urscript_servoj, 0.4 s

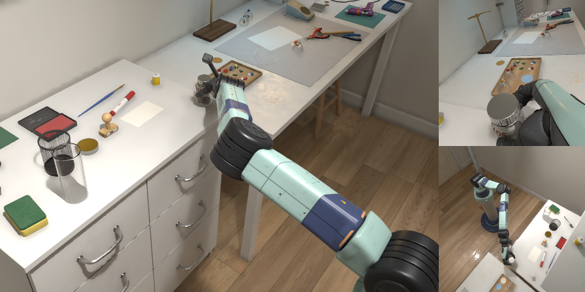R joints 135 -75 118 59 81 19 40, 840 251 855, 52 53 -67, 71 -70 0, 47, tips 15 16 124, 24 77 125, 6 79 125, -10 42 56, -22 41 51. Camera -394 440 1662, 75 -15 -64, -16 -99 5
servoj([2.3549, -1.3091, 2.0520, 1.0367, 1.4059, 0.3235, 0.7048])
rq_move(130)
set_thumb([0.015, 0.016, 0.124])
set_index([0.024, 0.077, 0.125])
set_middle([0.006, 0.079, 0.125])
set_ring([-0.010, 0.042, 0.056])
set_little([-0.022, 0.041, 0.051])

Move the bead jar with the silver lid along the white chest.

servoj([2.3066, -1.2800, 2.0165, 1.0746, 1.3771, 0.3477, 0.7427])
rq_move(173)
set_thumb([0.016, 0.036, 0.120])
set_index([0.023, 0.066, 0.124])
set_middle([0.006, 0.068, 0.122])
set_little([-0.021, 0.041, 0.052])
